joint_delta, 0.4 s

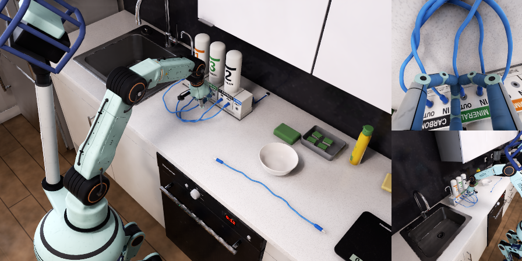R joints -14 20 83 -1 49 -41, 574 153 962, 28 11 -96, 54 81 25, 0, tips 0 -7 133, 8 7 134, -6 0 132. Torso joints 160. Base. Camera -201 -886 2080, 41 58 -71, 81 -58 0

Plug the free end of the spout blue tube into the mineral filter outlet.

R501501500501497490500t500510492i486489487m514496489 B500500500
